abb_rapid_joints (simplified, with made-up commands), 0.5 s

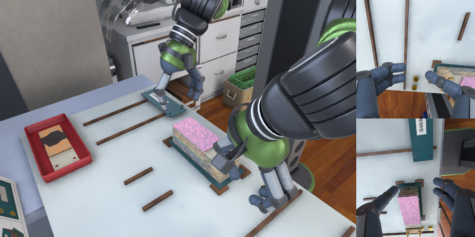R joints -41 -1 105 -25 -73 -139, 437 27 105, 0 1 -100, -100 -1 0, 72, tips 0 -45 145, 12 44 146, -12 44 146. L joints 21 13 89 40 -112 81, 515 315 104, 0 0 -100, 0 -100 0, 34, tips 0 26 129, 12 -25 131, -12 -25 131. Torso joints 663. Base. Camera 749 465 446, -46 -66 -60, -81 59 -3
T_ROB_R: MoveAbsJ [-40.6,-0.5,105.1,-25.3,-73.2,-139.1], v10, fine, tool0;
T_ROB_R: g_MoveTo 71.6;
T_ROB_R: Set_thumb [0.0,-45.1,145.4];
T_ROB_R: Set_index [11.5,43.5,146.4];
T_ROB_R: Set_middle [-11.5,43.7,146.5];
T_ROB_L: MoveAbsJ [20.8,12.7,88.8,40.4,-111.9,81.4], v10, fine, tool0;
T_ROB_L: g_MoveTo 34.0;
T_ROB_L: Set_thumb [0.0,26.0,129.2];
T_ROB_L: Set_index [11.5,-25.1,131.1];
T_ROB_L: Set_middle [-11.5,-25.1,131.2];
Set_torso [662.6];
Set_base [0.0,0.0,0.0];

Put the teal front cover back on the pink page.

T_ROB_R: MoveAbsJ [-28.7,-11.6,115.8,-19.0,-68.8,-150.5], v200, fine, tool0;
T_ROB_R: g_MoveTo 72.2;
T_ROB_R: Set_thumb [0.0,-45.4,145.4];
T_ROB_R: Set_index [11.5,43.9,146.4];
T_ROB_R: Set_middle [-11.5,44.1,146.5];
T_ROB_L: g_MoveTo 34.1;
T_ROB_L: Set_thumb [0.0,26.8,129.5];
T_ROB_L: Set_index [11.5,-25.2,131.0];
T_ROB_L: Set_middle [-11.5,-25.2,131.1];
Set_base [0.1,-0.1,0.0];
